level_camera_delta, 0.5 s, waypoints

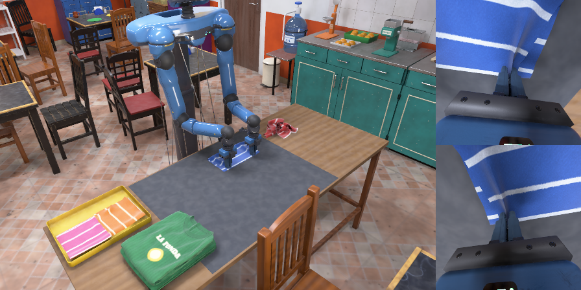R 21 1164 1515, 0 100 -1, 78 0 62, 8. L 173 1164 1637, 0 100 1, 79 -1 62, 8. Base. Camera 1981, -2 56 83, 100 3 0

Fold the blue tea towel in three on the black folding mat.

R498500498500500500513 L502500502500500499513 B500500500
